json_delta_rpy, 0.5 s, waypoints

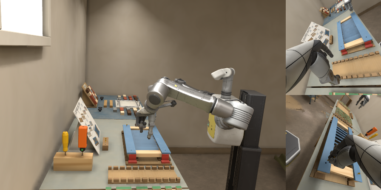R 517 -163 964, 1 0 -100, -2 100 0, 0, tips 18 47 133, 25 56 135, 7 56 134, -11 45 63. L 535 520 1092, 0 -1 -100, -53 85 0, 44, tips 12 -9 132, 16 -93 134, 7 -47 80, -11 -43 71. Base. Camera 484 1606 1475, 7 -98 -18, -99 -8 6

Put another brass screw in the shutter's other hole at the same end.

{"right": {"position": {"x": -0.5, "y": -0.7, "z": -12.1}, "rotation": {"roll": -0.1, "pitch": 0.5, "yaw": 0.7}, "grip": 0.01, "thumb": {"thumb_x": -0.5, "thumb_y": 0.8, "thumb_z": -0.5}, "index": {"index_x": -0.2, "index_y": -0.9, "index_z": -0.3}, "middle": {"middle_x": 0.0, "middle_y": -0.2, "middle_z": -0.3}, "ring": {"ring_x": 0.0, "ring_y": -0.2, "ring_z": 0.3}}, "left": {"position": {"x": 0.2, "y": 0.3, "z": -0.1}, "thumb": {"thumb_x": 0.0, "thumb_y": 0.1, "thumb_z": 0.0}, "index": {"index_x": 0.1, "index_y": 0.4, "index_z": -0.5}, "middle": {"middle_x": 0.0, "middle_y": -0.3, "middle_z": -0.3}, "ring": {"ring_x": 0.0, "ring_y": 0.1, "ring_z": -0.8}}, "base": {"forward": 0.0, "left": 0.1, "turn_left": 0.0}}
